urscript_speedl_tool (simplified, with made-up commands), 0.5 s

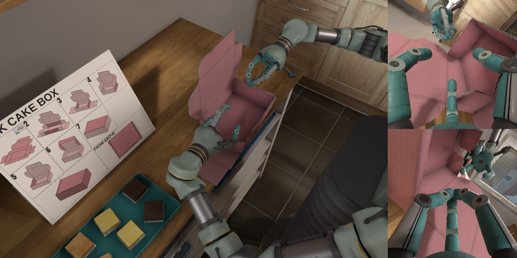R 201 711 765, -65 41 -65, -29 -91 -29, 0, tips 0 -5 147, 3 5 147, -7 3 146. L 105 720 613, 55 4 84, 73 46 -50, 72, tips 0 45 147, 39 -23 146, -37 -22 147. Base. Camera 1686, 1 78 62, 100 -1 0

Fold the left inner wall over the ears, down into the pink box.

right: speedl(in_tool([0.000, -0.011, 0.009, 0.00, 0.00, 0.00]), a=5)
right: rq_move(195)
right: set_thumb([0.000, 0.000, 0.000])
right: set_index([0.000, 0.000, 0.000])
right: set_middle([0.000, 0.000, 0.000])
left: speedl(in_tool([-0.004, 0.001, -0.001, 0.00, 0.00, 0.00]), a=5)
left: rq_move(154)
left: set_thumb([0.000, -0.012, 0.000])
left: set_index([-0.012, 0.007, -0.001])
left: set_middle([0.040, 0.004, 0.000])
set_base([0.000, 0.000, 0.000])
